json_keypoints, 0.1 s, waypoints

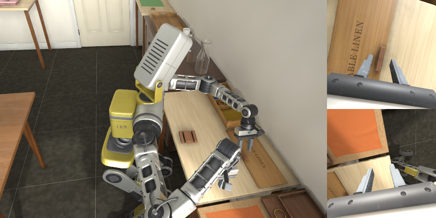R 323 -329 171, 0 0 -100, -97 -25 0, 40. L 541 -36 52, 9 -34 -94, -97 -25 0, 44. Base. Camera 101 -802 936, 1 76 -65, 100 4 6
{"right": {"points": [323.4, -328.6, 290.6, 352.2, -321.7, 170.5, 294.0, -336.7, 170.7]}, "left": {"points": [530.3, 4.2, 164.1, 509.7, -44.1, 51.6, 571.6, -28.1, 51.5]}, "base": [0.0, 0.0, 0.000]}

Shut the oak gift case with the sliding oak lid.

{"right": {"points": [324.2, -328.6, 290.9, 353.0, -321.6, 170.8, 294.8, -336.6, 171.0]}, "left": {"points": [530.9, 3.0, 153.8, 510.2, -45.3, 41.2, 571.9, -28.8, 41.0]}, "base": [0.1, 0.1, 0.000]}
